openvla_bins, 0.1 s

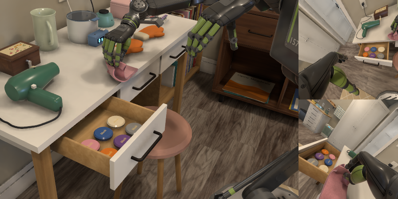R -115 -127 1134, -24 95 20, -40 9 -91, 2, tips 15 33 124, 22 50 125, 3 49 126, -13 47 122, -28 49 109. L 153 -126 790, -5 83 55, 96 -11 26, 96, tips 15 12 123, 21 -106 124, 4 -106 125, -13 -107 122, -28 -104 102. Camera 706, 5 -83 -55

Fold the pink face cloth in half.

131 127 135 118 126 133 0 128 128 128 128 128 128 128 128 128 128 128 128 128 128 128 128 128 128 128 128 128 255 128 128 128 128 128 128 128 128 128 128 128 128 128 128 128
